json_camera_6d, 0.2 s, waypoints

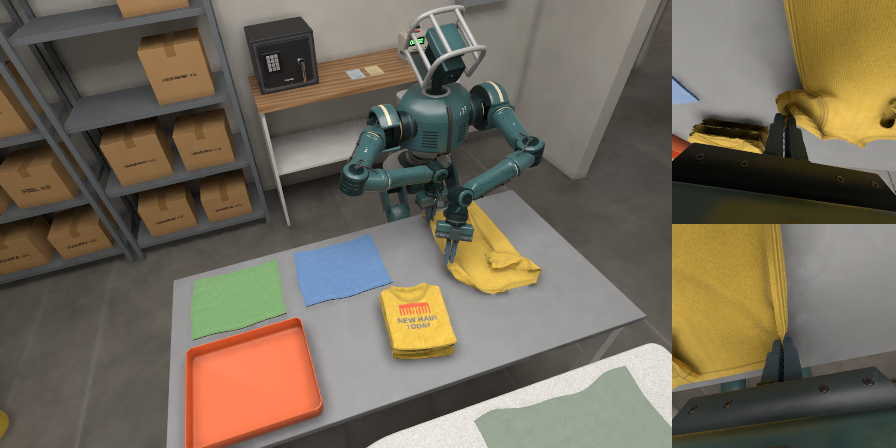R 352 -23 1436, 6 74 67, -95 24 -18, 3. L 369 113 1247, -8 95 29, 98 13 -17, 4. Base. Camera 1818, -9 -73 -68
{"right": {"position": [0.352, -0.023, 1.436], "rotation": [0.296, 0.632, -0.717, -0.953, 0.242, -0.180], "gripper": 0.003}, "left": {"position": [0.369, 0.113, 1.247], "rotation": [0.203, -0.269, 0.942, 0.976, 0.134, -0.172], "gripper": 0.004}, "base": [0.000, 0.000, 0.000]}

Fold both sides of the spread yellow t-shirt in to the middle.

{"right": {"position": [0.353, -0.027, 1.434], "rotation": [0.296, 0.632, -0.716, -0.954, 0.227, -0.194], "gripper": 0.000}, "left": {"position": [0.375, 0.106, 1.242], "rotation": [0.163, -0.280, 0.946, 0.983, 0.124, -0.133], "gripper": 0.000}, "base": [0.000, 0.000, 0.000]}
